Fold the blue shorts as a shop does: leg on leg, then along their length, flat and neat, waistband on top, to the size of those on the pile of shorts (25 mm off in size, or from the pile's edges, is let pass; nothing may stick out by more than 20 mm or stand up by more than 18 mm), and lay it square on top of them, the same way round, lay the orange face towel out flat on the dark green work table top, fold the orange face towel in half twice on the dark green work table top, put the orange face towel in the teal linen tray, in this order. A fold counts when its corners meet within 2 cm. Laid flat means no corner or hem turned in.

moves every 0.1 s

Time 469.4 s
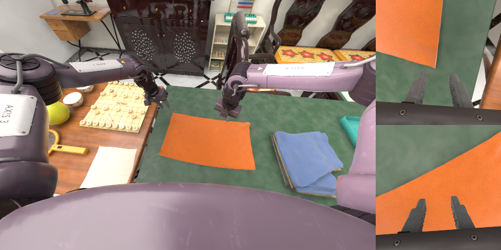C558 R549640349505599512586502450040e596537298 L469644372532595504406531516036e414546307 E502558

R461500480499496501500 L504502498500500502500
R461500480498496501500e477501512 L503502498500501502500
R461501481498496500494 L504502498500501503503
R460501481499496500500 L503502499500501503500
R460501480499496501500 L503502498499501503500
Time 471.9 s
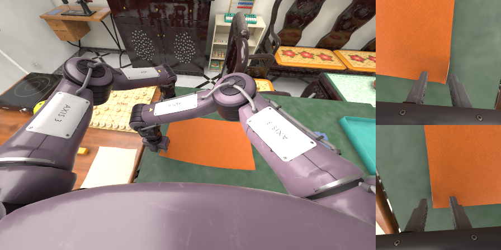C558 R467658310504600497598496479035e530556304 L480658371508600498403509521034e440552314 E502558

hold
hold
hold
L501499497
hold
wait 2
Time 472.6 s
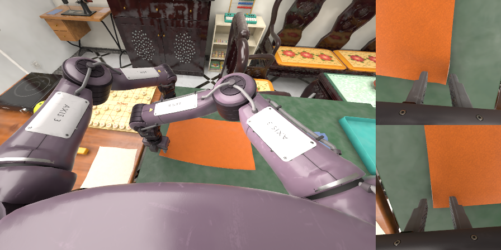C558 R467658310504600497598496479035e530556304 L480658370508600498403509521034e440552314 E502558

R501501499 L499501499
R502503499 L499503499
R502505498 L499506499
R502507499 L500507499
R501508498 L500508500
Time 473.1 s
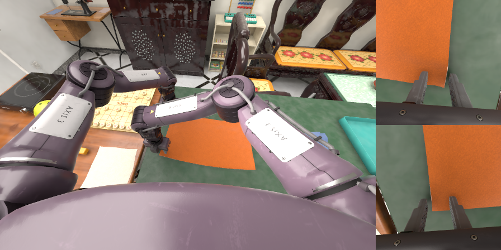C558 R467661310504600497598496479035e530557304 L480661371508600498403509521034e441554314 E502558

R501507498e499511499 L499507500
R501506498 L500506499
R501504499e501510499 L500504500
R501502499
hold
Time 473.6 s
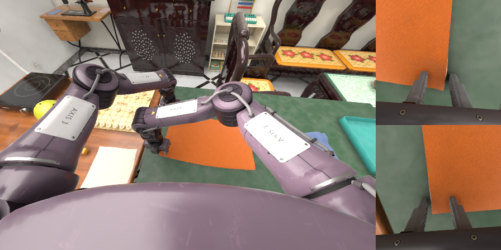C558 R467663309504600497598496479035e530561304 L479663371509600498403509521034e442556314 E502558

hold
R501501499500500500495 L500500499500500500496
R502501499
L501500499
R502501499500500500505
R501501499500500500515
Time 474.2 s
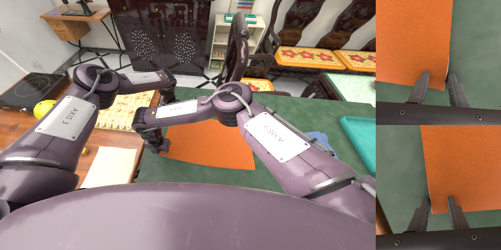C558 R468663310505600497598495479030e530561304 L479663371509600498403509521030e442556314 E502558

hold
hold
R501501499501500501495 L501500498500500500495
R501501499501500501495
R502500499500500500495
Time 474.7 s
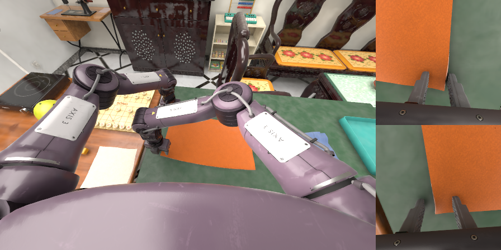C558 R468663309504600498598495479037e530561304 L480663371509600498403509521027e442556314 E502558

hold
R501501499500500501495
R501501499500500501495 L501500499
hold
hold
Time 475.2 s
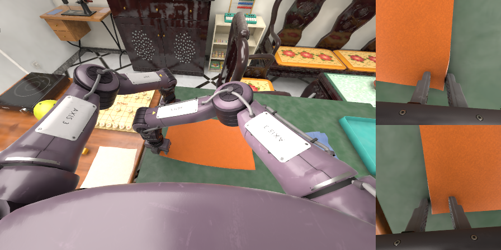C558 R468663310504600497598496479034e531561304 L480663372509600498403509521025e442557314 E502558

R501501499500500500495
R501501498500500500495
hold
hold
hold
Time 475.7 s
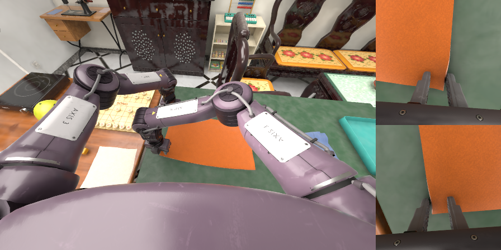C558 R468663309504600497598495479028e531561304 L480663371509600498403509521025e442557314 E502558

R501501499500500501497
R501501499
hold
hold
hold
